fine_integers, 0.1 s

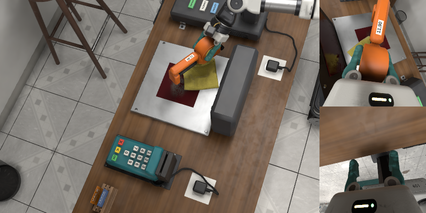R 399 46 58, 1 0 -100, 0 -100 0, 72. L 681 460 143, 38 64 -67, 86 -51 -1, 42. Camera 437 1037 1256, 26 -29 -92, -92 -36 -14
39905,4611,5844,31413,5,97,7200,68070,46035,14344,-22159,-12519,-9857,4236

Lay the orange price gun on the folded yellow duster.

39917,4597,5841,31412,7,93,7200,67958,45879,12180,-22536,-12746,-9393,3294
